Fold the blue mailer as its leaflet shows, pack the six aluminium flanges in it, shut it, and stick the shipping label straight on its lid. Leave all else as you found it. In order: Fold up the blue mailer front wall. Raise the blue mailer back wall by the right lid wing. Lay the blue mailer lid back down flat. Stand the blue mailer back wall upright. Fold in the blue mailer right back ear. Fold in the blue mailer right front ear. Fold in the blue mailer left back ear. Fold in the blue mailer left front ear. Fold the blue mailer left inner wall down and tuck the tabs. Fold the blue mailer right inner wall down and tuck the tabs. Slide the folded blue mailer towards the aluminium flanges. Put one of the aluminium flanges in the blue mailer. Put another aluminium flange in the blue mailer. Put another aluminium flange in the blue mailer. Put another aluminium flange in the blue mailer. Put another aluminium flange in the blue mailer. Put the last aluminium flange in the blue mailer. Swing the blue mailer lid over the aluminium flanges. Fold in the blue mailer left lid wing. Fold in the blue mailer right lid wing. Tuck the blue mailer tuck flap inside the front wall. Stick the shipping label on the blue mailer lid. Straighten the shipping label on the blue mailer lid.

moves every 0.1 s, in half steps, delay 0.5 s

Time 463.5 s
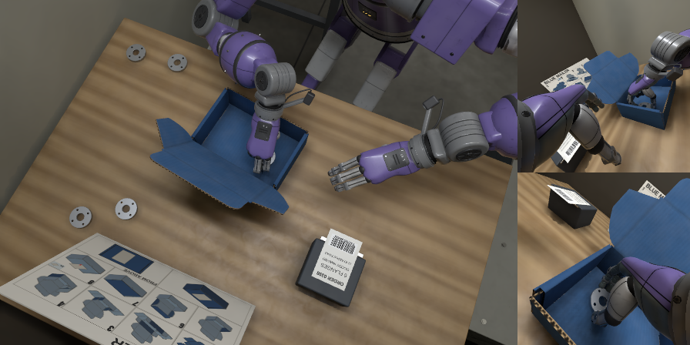C572 R508742338500600498470499405046t515514624i524573625m506576626r490543556e476721422 L554706318470595508590525535089t515505624i521401625m504401625r487401622e661646334

hold
hold
Rt501511499i500497500m500493499
Rt500503500i500499500m500498500
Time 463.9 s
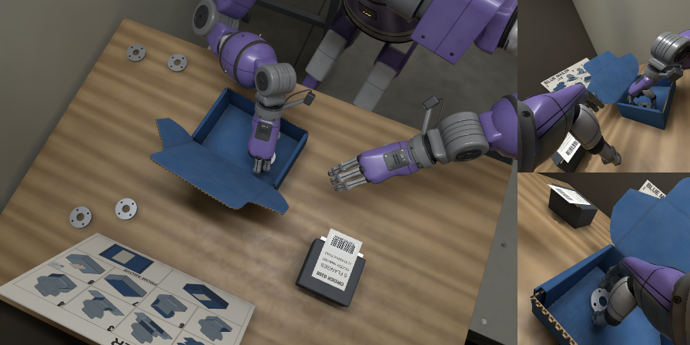C572 R508743338500600499470499405046t515514624i524573625m505575625r490543556e476721422 L554706318470595508590525535089t515505624i521401625m504401625r487401622e661646334

Rt500499500i500501500m500501500
Rt500499500i500501500m500501500
Rt500498500i500502500m500502500
Rt500498500i500503500m500502500
Rt500494500i500509500m500508500r500499502
Ri500510500m500508500r500499505
Rt500497500r500499505
Rm501503500r500499506
Rr500499505
Rr500499504
Rr500499503
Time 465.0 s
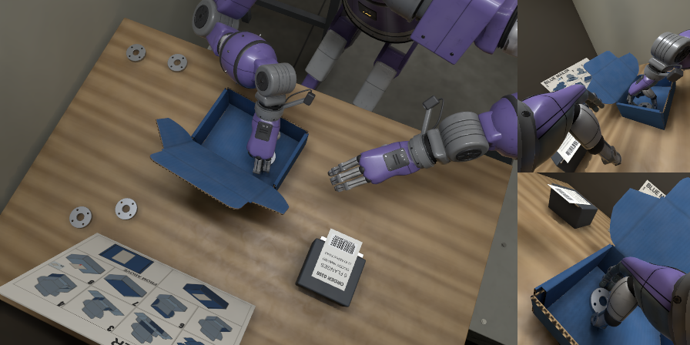C572 R508743338500600498470498405054t515510624i524578625m506580626r490543556e476721422 L554706318470595508590525535089t515505624i521401625m504401625r487401622e661646334

hold
hold
R500482500
R498460500
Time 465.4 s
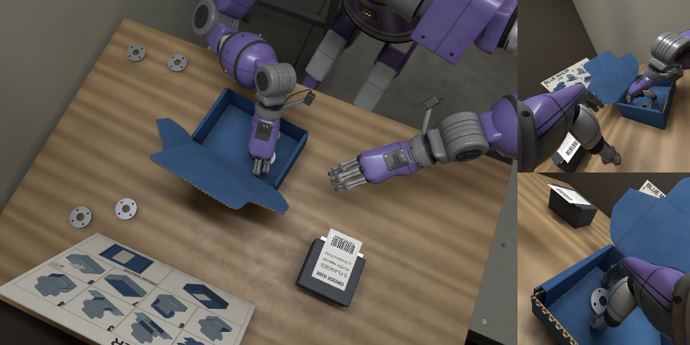C572 R508743338500600498470498405065t515507624i524586625m506587626r490541564e476721422 L554706318470595508590525535089t515505624i521401625m504401625r487401622e661646334

R498438500
R496424502i500501500
R486420508
R474426516t500499500i500502500m500501500
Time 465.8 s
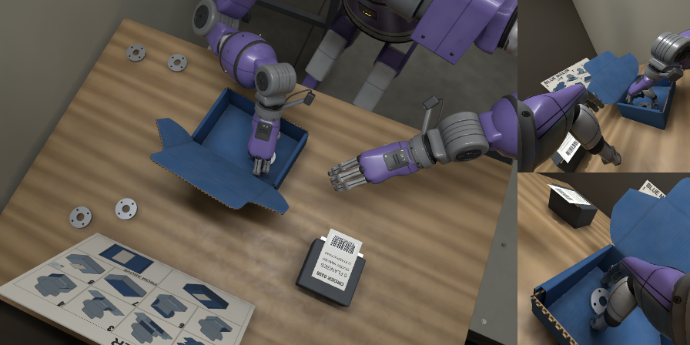C572 R508742338500600499470499405065t515507624i524586625m506587626r490540566e476721422 L554706318470595508590525535089t515505624i521401625m504401625r487401622e661646334

R462450526502498500500
R454476534502494500500
R446488542500494500500e462482562
R438492548500494500500t500499500m500501500
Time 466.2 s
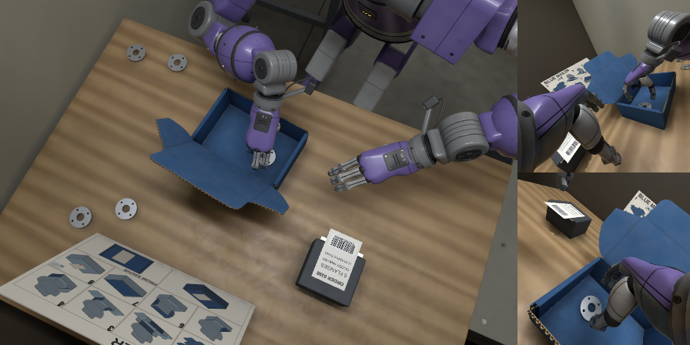C572 R507728339500600498470498405065t515507624i524586625m506587626r490540566e475717417 L554706318470595508590525535089t515505624i521401625m504401625r487401622e661646334

R432492553500492500500
R430494559500492500500i500501500
R430498563500492500500
R429502565502494500500t500499500m500501500
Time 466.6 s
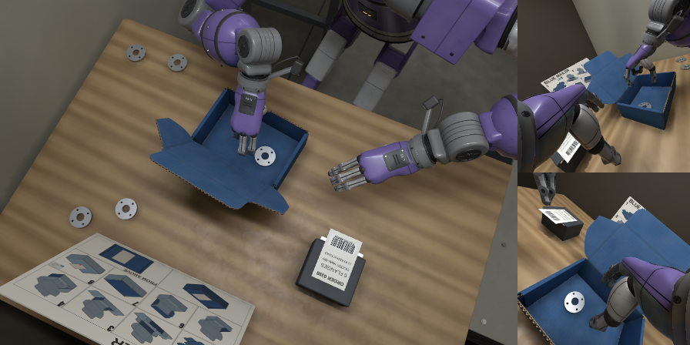C572 R499719345500600499472499404067t515506624i524588625m506587626r490540566e470712419 L554706318470595508590525535089t515505624i521401625m504401625r487401622e661646334

R431500565502494500500
R435500566500492500500i500501500
R441500566500490500500
R445502568500488500500t500499500m500501500
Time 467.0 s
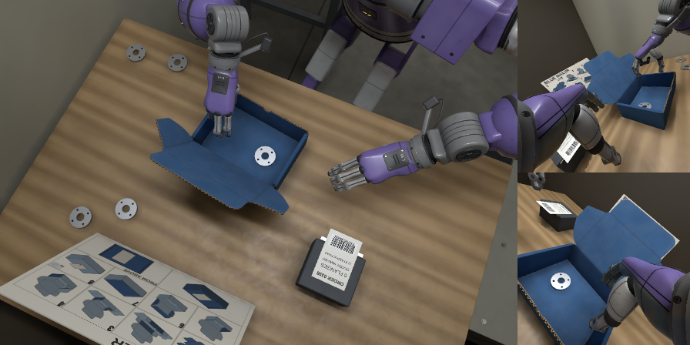C572 R484718357500600498477498403068t515505624i524588625m507588626r490540566e462708437 L554706318470595508590525535089t515505624i521401625m504401625r487401622e661646334

R460502554500490500500
R476504538500494500500
R482504530500494500500
R482506530502494500500e504430540
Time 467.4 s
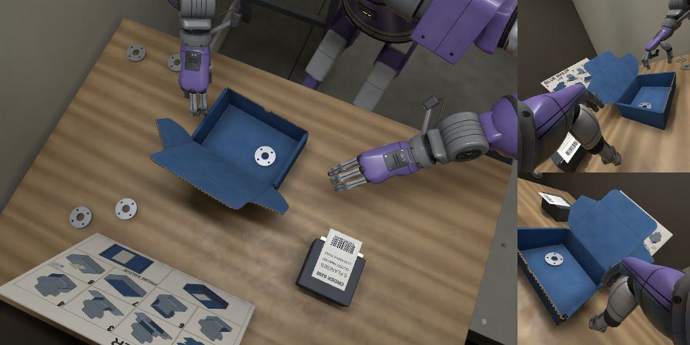C572 R470718371500600498483498401069t515505624i524589625m507589626r490540566e459700460 L554706318470595508590525535089t515505624i521401625m504401625r487401622e661646334

R486502524500494500500e510482524
R484504530500494500500i499501500e534592506
R470516558500490498500e560628514
R457526586502486498500t500499500i500501500m500501500
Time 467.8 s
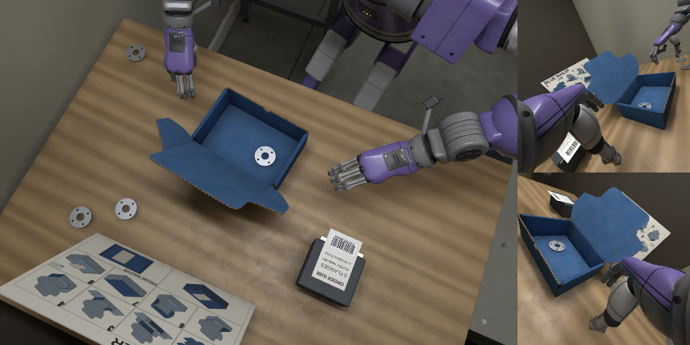C572 R463718381500600498490498401070t515504624i524589625m507590626r490540566e461686478 L554706318470595508590525535089t515505624i521401625m504401625r487401622e661646334

R457532588502484500500
R465536572502484502500
R476540550502484500500
R486542528502486500500
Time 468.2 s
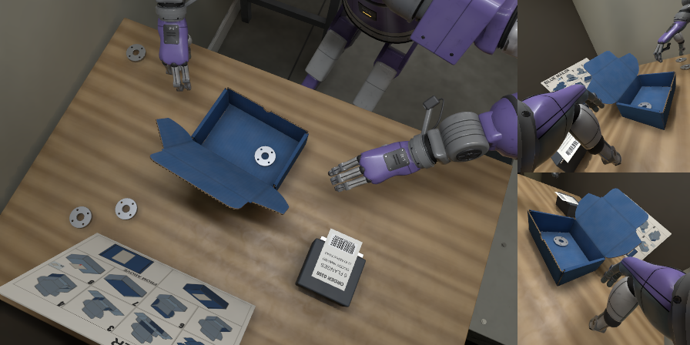C572 R459719388500600498495498400071t515504624i524590625m507590626r490540566e464687484 L554706318470595508590525535089t515505624i521401625m504401625r487401622e661646334

R492550514
R498554506502498500500
R500550502
R500538500
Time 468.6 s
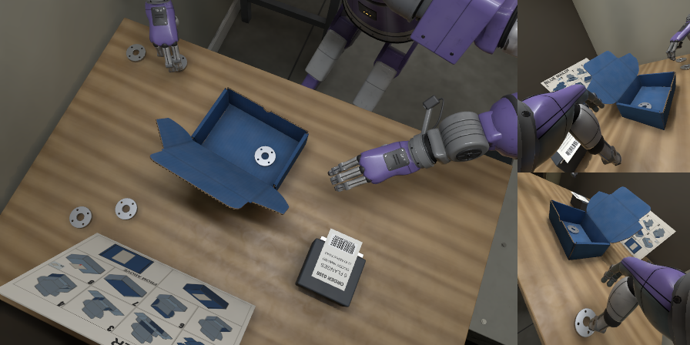C572 R451726404500600498507498400072t515503624i524590625m507590626r490540566e477701491 L554706318470595508590525535089t515505624i521401625m504401625r487401622e661646334

R500520500
R500508500
hold
hold
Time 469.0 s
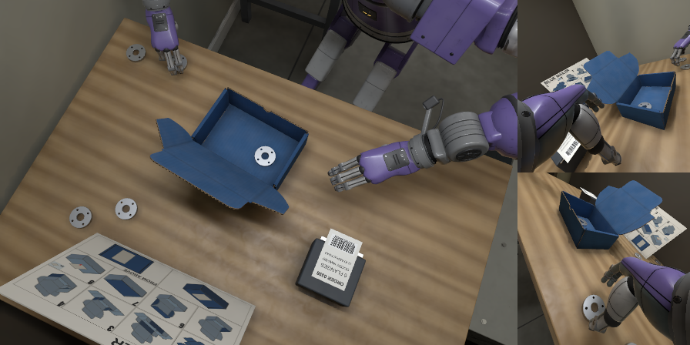C572 R449738407501600499512499401072t515503624i524590625m507591626r490540566e482705492 L554706318470595508590525535089t515505624i521401625m504401625r487401622e661646334

R496504504
R494506506
R494506506
R498502502
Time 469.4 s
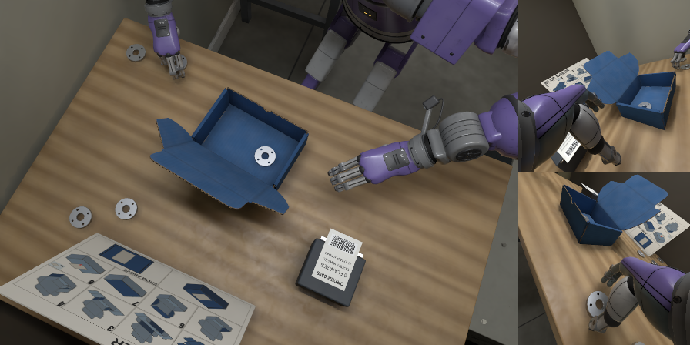C572 R449741407501600499512499401072t515503624i524590625m507591626r490540566e483706492 L554706318470595508590525535089t515505624i521401625m504401625r487401622e661646334

hold
hold
hold
R500502500
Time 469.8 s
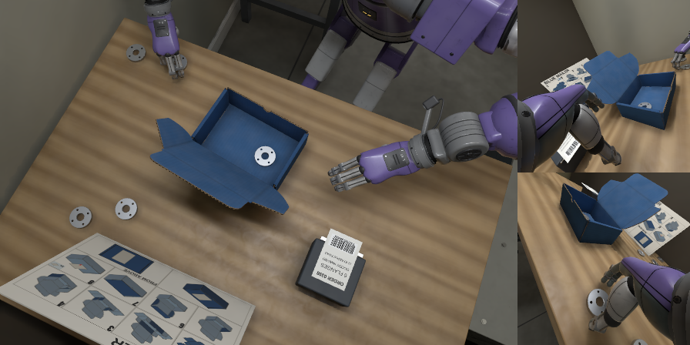C572 R448742408501600499512499401072t515503624i524590625m507591626r490540566e483706492 L554706318470595508590525535089t515505624i521401625m504401625r487401622e661646334

R500506500
R500508500
R500508500
R500508500
R500510500
R500510500
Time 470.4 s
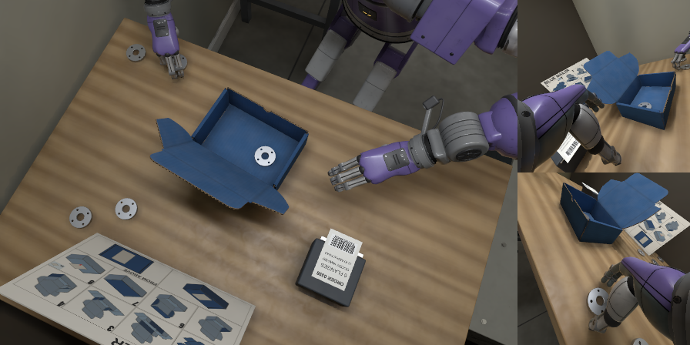C572 R448742408500600499512499401072t515503624i524590625m507591626r490540566e483706492 L554706318470595508590525535089t515505624i521401625m504401625r487401622e661646334

R500500500
hold
Rm500501500
hold
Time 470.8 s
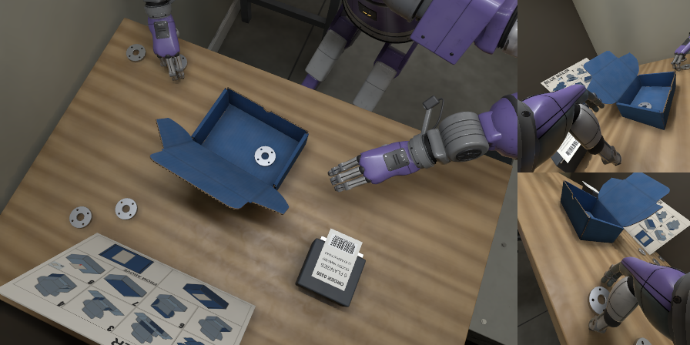C572 R448744408501600499512499401072t515503624i524590625m507590626r490540566e484707492 L554706318470595508590525535089t515505624i521401625m504401625r487401622e661646334

hold
hold
Rt500503500i500496500m500497500
Rt500509500i500491500m500491500
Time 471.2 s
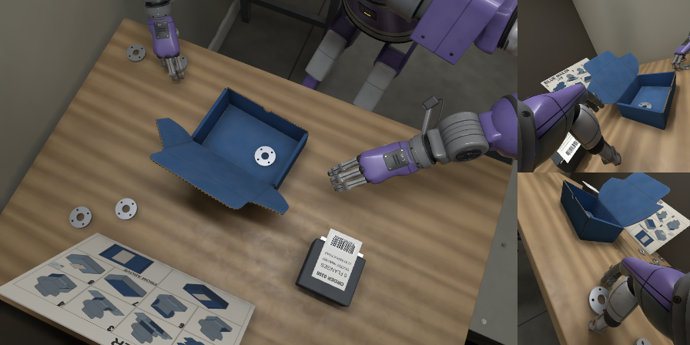C572 R448744408501600499512499401073t515503624i524590625m506591626r490540566e483707492 L554706318470595508590525535089t515505624i521401625m504401625r487401622e661646334

R500502500t500512500i500488500m500488500
Rt500512500i500488500m500488500
Rt500511500i500493500m500489500
Rt501510500i500495500m500494500
Rt501500500i500499500m500499500
Rt501508499i499496499m500496498r500501498
Rt501516498i499492499m500493498r500500497
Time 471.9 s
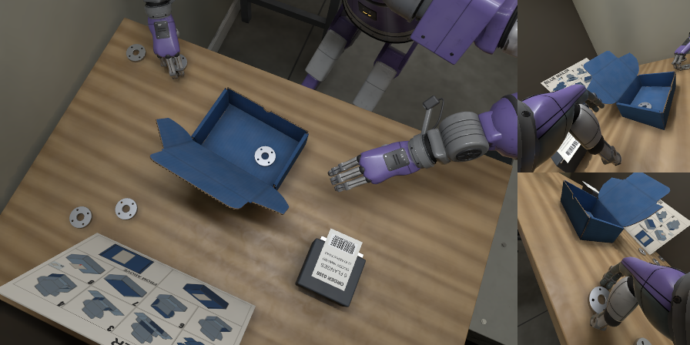C572 R448743408500600499512499401056t514510624i524580625m506581626r490540566e483707492 L554706318470595508590525535089t515505624i521401625m504401625r487401622e661646334

Rt502521497i499491498m500491497
Rr500500497
Rt502522496i499489498m499489497r500500497
hold
Rr500500497
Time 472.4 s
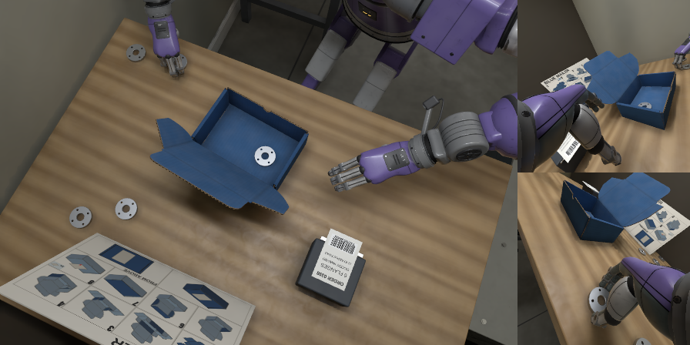C572 R448743408500600499512499401049t515512625i524576625m506577626r490540566e483707492 L554706318470595508590525535089t515505624i521401625m504401625r487401622e661646334

hold
R500498498
R500480500t501522497r500501498
R500456498
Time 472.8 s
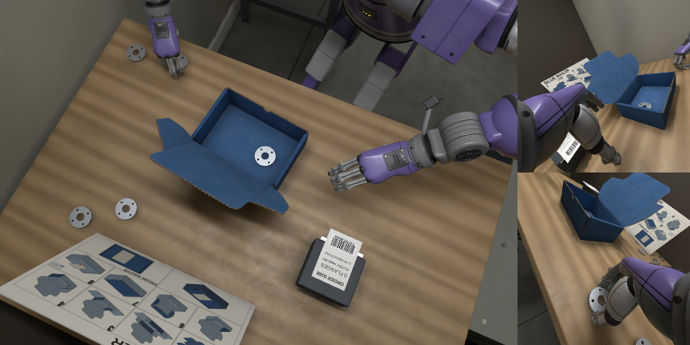C572 R448743408500600499512499401047t515513624i524574625m506575625r490540561e483707492 L554706318470595508590525535089t515505624i521401625m504401625r487401622e661646334

R502430494500504500500
R506414484500508500500m501490498r500501498
R518416464500512500500
R528428444500514500500
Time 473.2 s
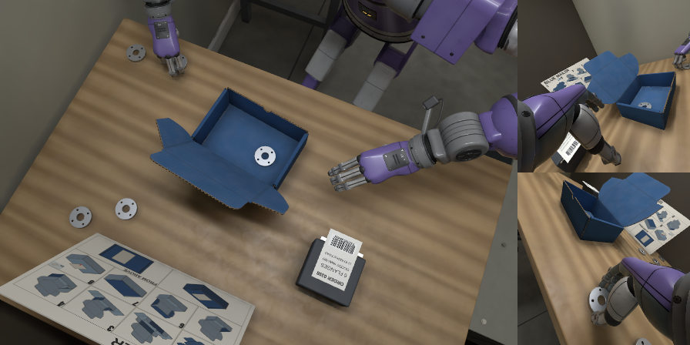C572 R448743408501600499512499401046t515514624i524574625m505575625r490540559e483707492 L554706318470595508590525535089t515505624i521401625m504401625r487401622e661646334

R537450432500520500500
R537470430498524500500
R537484430498524500500
R535490430498522500500e454466456
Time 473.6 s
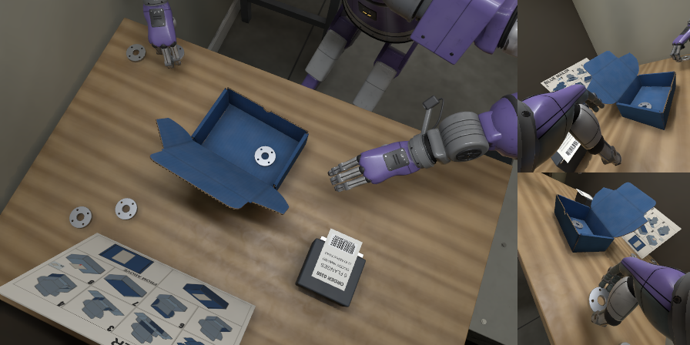C572 R449728406500600499508499400046t515514624i524574625m506575625r490542557e479702492 L554706318470595508590525535089t515505624i521401625m504401625r487401622e661646334

R537494428498522500500e465518430
R541496422498524498500
R549496420498522500500
R561496422498516500500
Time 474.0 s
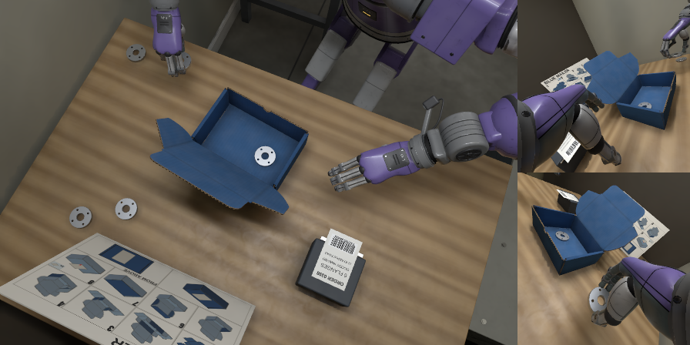C572 R457718392500600499493499400046t515514624i524574625m507576625r490542556e469693487 L554706318470595508590525535089t515505624i521401625m504401625r487401622e661646334

R569496429498508500500
R579500431t500493502i500506502m500505502r500499507
R500500500500500500500t499488503r500498508
Rr500499506
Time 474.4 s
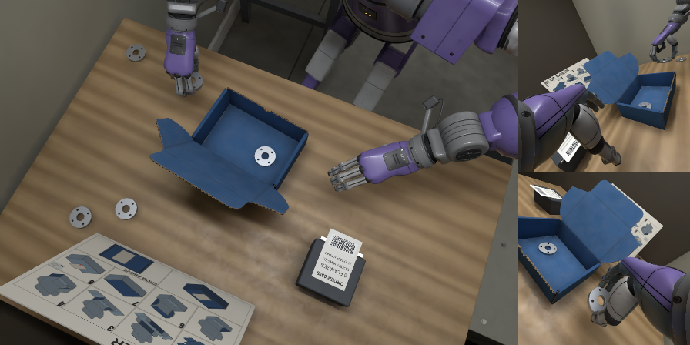C572 R465717376500600499476499403046t515514624i524574625m507575625r490542556e461694473 L554706318471595508590525535089t515505624i521401625m504401625r487401622e661646334

Rr500499505
Rr500500503
hold
hold
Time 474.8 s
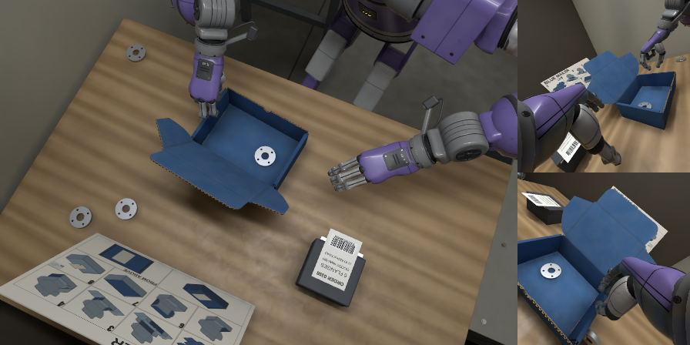C572 R477717363500600499470499405030t515526624i523570625m507571625r490541561e460705450 L554706318470595509590525535089t515505624i521401625m504401625r487401622e661646334

R498500506500502498500
R496502512498506496500
R492504518498510496500
R490506524498512494500
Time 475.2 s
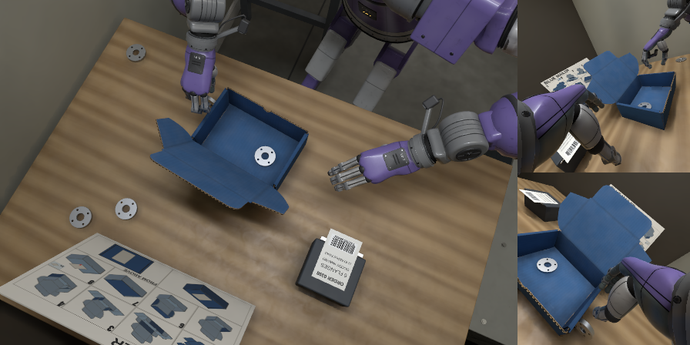C572 R474717366500600499470499405036t515522625i523572626m507573626r490540566e460703454 L554706318470595508590525535089t515505624i521401625m504401625r487401622e661646334

R490510524496514492500
R490512524496516490500
R492516520496516490500
R494518518498516492500
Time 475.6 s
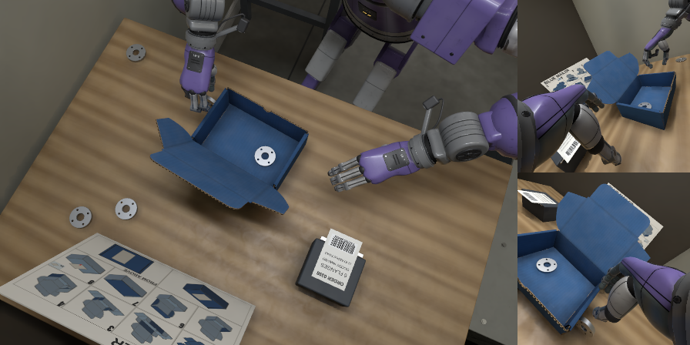C572 R473717368502600498468499405036t515521625i523572626m507573626r490540566e460703455 L554706318470595508590525535089t515505624i521401625m504401625r487401622e661646334

R494522514498516492500
R496524510496516490500
R498530506496514492500
R500534502498508496500
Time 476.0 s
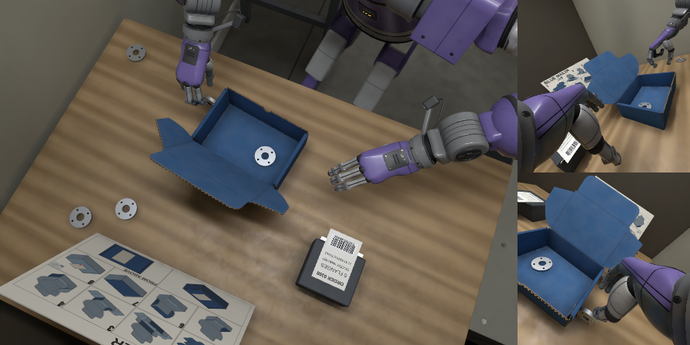C572 R471719373508600495457499410036t515521625i523572626m507573626r490540566e462702464 L554706318470595508590525535089t515505624i521401625m504401625r487401622e661646334

R500538500500504498500
R502540500
R502538500
R502530498
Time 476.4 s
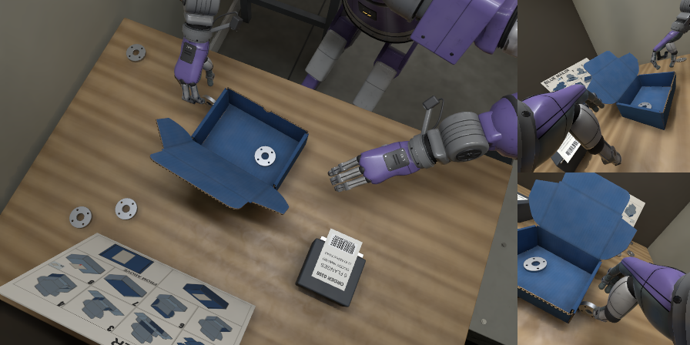C572 R470724375514599491447500415036t515521625i523572626m507573626r490540566e464702470 L554706318470595508590525535089t515505624i521401625m504401625r487401622e661646334

R500518498
hold
hold
Rt500502500i500498500m500499500
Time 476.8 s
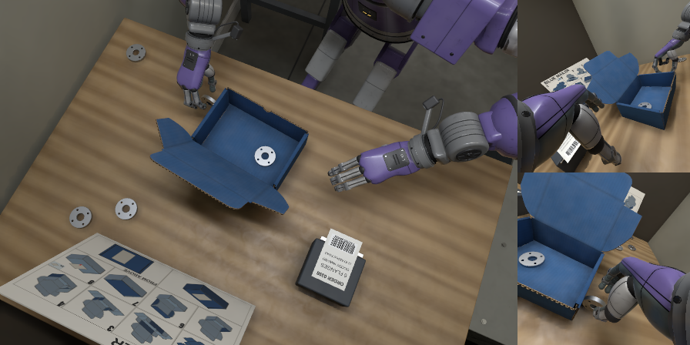C572 R471732375515598490445500417036t515521625i523572626m507573626r490540566e467705472 L554706318470595508590525535089t515505624i521401625m504401625r487401622e661646334

Rt500506500i500494500m500494500
hold
Rt500506500i500494500m500494500
Rt500505500i500494500m500494500
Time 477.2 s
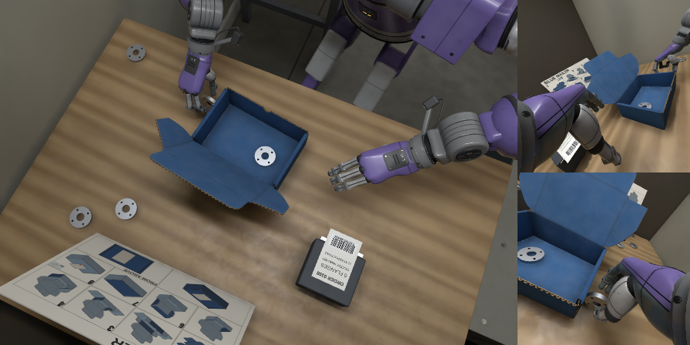C572 R471735375515598490445500417036t515521625i523572626m507573626r490540566e469707473 L554706318470595508590525535089t515505624i521401625m504401625r487401622e661646334

Rt500505500i500494500m500494500
Rt500505500i500493500m500494500
Rt500505500i500493500m500494500
Rt500505500i500493500m500494500
Rt500505500i500493500m500494500
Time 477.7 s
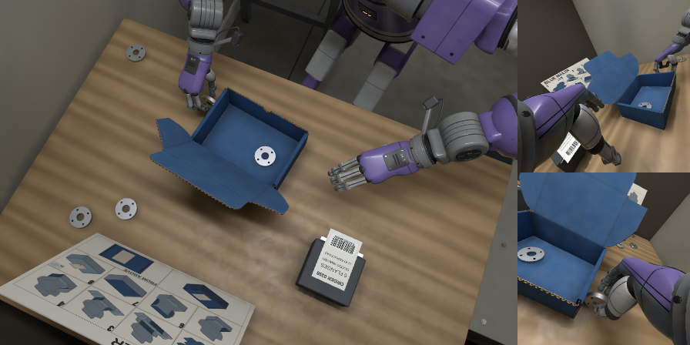C572 R471735375515598490445500417024t515527625i523566626m507567626r490540566e469707473 L554706318470595508590525535089t515505624i521401625m504401625r487401622e661646334

Rt500501499i500496499m500494499
Rt501506498i499495498m500497498
Rt502515495i498493497m499495497r500500498
Rt503523492i498491496m499493496r500500497
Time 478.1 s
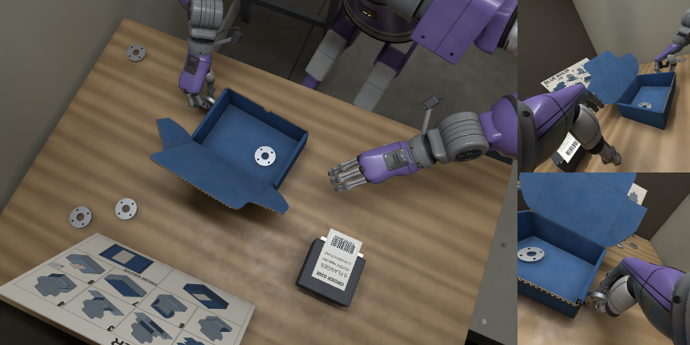C572 R471735375515598490445500417009t515534625i523557626m507558626r490540566e469707473 L554706318470595508590525535089t515505624i521401625m504401625r487401622e661646334

Rt503523492i498490496m499492496
Rm499491496r500500497
R498488502i497489496r500500497
R494470506
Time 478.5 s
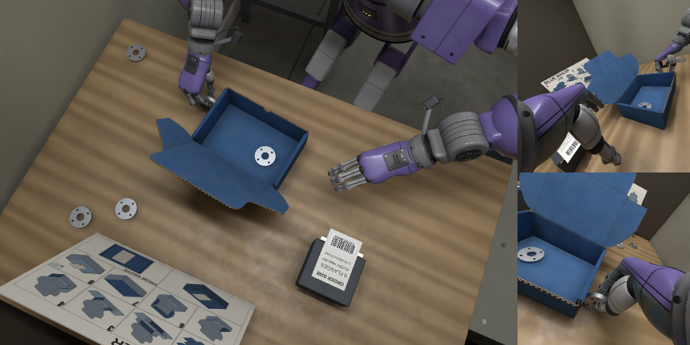C572 R471735375515598490445500417006t515533625i524554626m507554626r490540566e469707473 L554706318470595508590525535089t515505624i521401625m504401625r487401622e661646334

R492442506t502521492i497488495m500491495r500500497
R494418502
R498414496500494500500
R506428488502484502500r500501498
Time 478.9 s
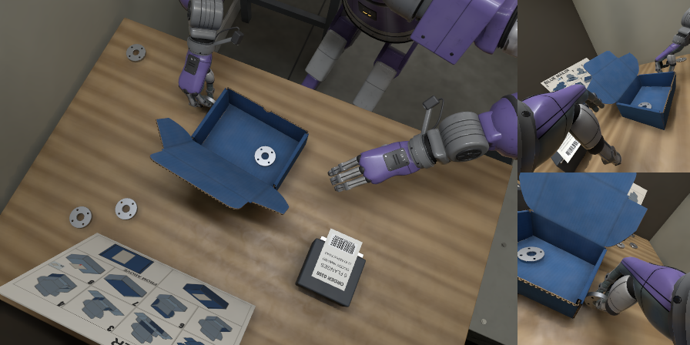C572 R471735375515598490445500417004t515536625i524554626m506555625r490540563e469707473 L554706318470595508590525535089t515505624i521401625m504401625r487401622e661646334

R516446476502476506500
R524470468500470506500
R528488466496468506500t503521492r500501499
R530498468492470506500
